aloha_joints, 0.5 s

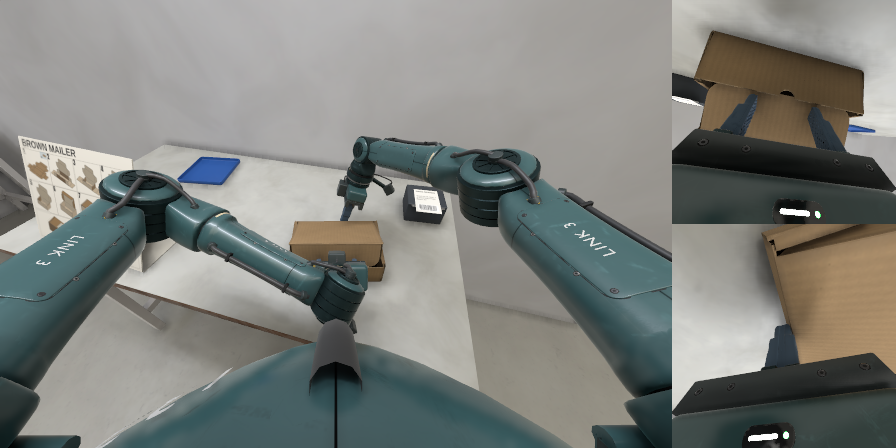R joints 87 1 -114 34 126 -74 -62, 588 -25 75, -13 26 -96, -99 0 14, 0. L joints 82 11 -112 120 28 -96 117, 413 -2 97, 74 0 -67, -1 100 0, 72. Torso joints 400. Base. Head 0 45. Camera 110 0 530, 71 0 -71, 0 -100 0
[1.428, 0.190, -1.950, 2.089, 0.481, -1.672, 2.049, 0.66, 1.518, 0.014, -1.991, 0.600, 2.204, -1.284, -1.090, 0.00, 0.400, 0.000, 0.000, 0.000, 0.000, 0.784]

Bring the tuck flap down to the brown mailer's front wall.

[1.414, 0.186, -1.960, 2.081, 0.468, -1.670, 2.054, 0.66, 1.517, 0.012, -1.991, 0.597, 2.205, -1.286, -1.092, 0.00, 0.400, 0.000, 0.000, 0.000, -0.001, 0.784]
